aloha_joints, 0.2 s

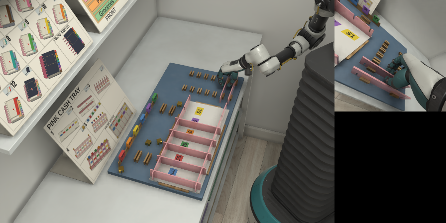R joints -26 21 120 -20 -73 67, 296 -394 54, 6 -8 -99, 62 -78 10, 13, tips 15 33 124, 24 61 125, 6 60 125, -10 41 66, -21 39 59. Torso joints 457. Base. Camera 1239 682 1261, -36 -62 -70, -85 52 -2
[-0.458, 0.368, 2.088, -0.352, -1.269, 1.172, 0.13, 0.015, 0.033, 0.124, 0.024, 0.061, 0.125, 0.006, 0.060, 0.125, -0.010, 0.041, 0.066, -0.021, 0.039, 0.059, 0.457, 0.000, 0.000, 0.000]

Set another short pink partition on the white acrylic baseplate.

[-0.458, 0.368, 2.089, -0.352, -1.269, 1.172, 0.05, 0.015, 0.036, 0.124, 0.024, 0.056, 0.125, 0.006, 0.055, 0.125, -0.010, 0.041, 0.066, -0.021, 0.039, 0.059, 0.457, 0.000, 0.000, 0.000]
